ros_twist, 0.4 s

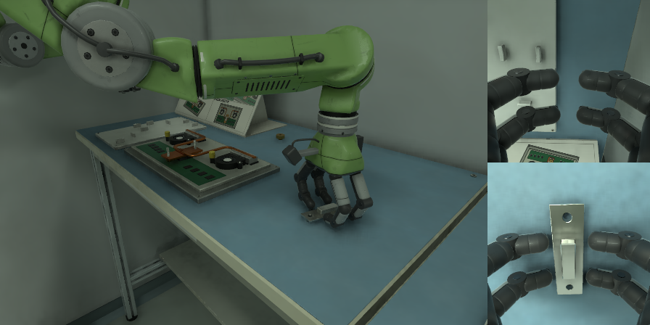R 497 -446 -9, 0 0 -100, 28 96 0, 31, tips 18 -23 130, 18 23 130, -18 23 130, -18 -23 130. L 462 316 106, 0 0 -100, -2 100 0, 15, tips 18 15 130, 18 -16 131, -18 -15 130, -18 15 130. Base. Camera 89 -707 283, 59 70 -39, 76 -65 -1

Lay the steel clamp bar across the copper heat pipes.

right_twist: {linear: {x: 0.000, y: 0.000, z: 0.000}, angular: {x: 0.00, y: 0.00, z: 0.00}}
right_gripper: {position: 0.020}
right_thumb: {thumb_x: 0.000, thumb_y: 0.008, thumb_z: 0.000}
right_index: {index_x: 0.000, index_y: -0.015, index_z: 0.000}
right_middle: {middle_x: 0.000, middle_y: -0.009, middle_z: 0.000}
right_ring: {ring_x: 0.000, ring_y: 0.009, ring_z: 0.000}
left_twist: {linear: {x: 0.000, y: 0.000, z: 0.000}, angular: {x: 0.00, y: 0.00, z: 0.00}}
left_gripper: {position: 0.015}
left_thumb: {thumb_x: 0.000, thumb_y: 0.000, thumb_z: 0.000}
left_index: {index_x: 0.000, index_y: 0.000, index_z: 0.000}
left_middle: {middle_x: 0.000, middle_y: 0.000, middle_z: 0.000}
left_ring: {ring_x: 0.000, ring_y: 0.000, ring_z: 0.000}
cmd_vel: {linear: {x: 0.000, y: 0.000}, angular: {z: 0.000}}
